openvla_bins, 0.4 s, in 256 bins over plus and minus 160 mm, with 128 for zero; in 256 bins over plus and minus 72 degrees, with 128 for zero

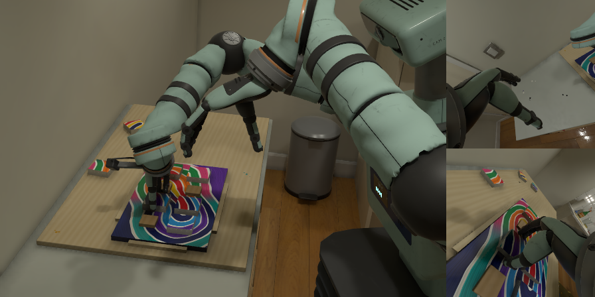R -139 103 1226, -5 89 46, 13 -45 88, 57, tips 13 4 105, 18 74 106, 3 75 105. L 0 -3 813, -5 89 46, 99 -2 15, 81, tips 13 10 103, 18 -89 104, 3 -90 105. Base. Camera 1565, 6 -89 -46

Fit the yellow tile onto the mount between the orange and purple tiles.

123 98 140 128 122 126 208 128 124 128 128 132 128 128 131 128 128 128 128 128 128 128 255 128 128 128 128 128 128 128 128 128 128 128 128
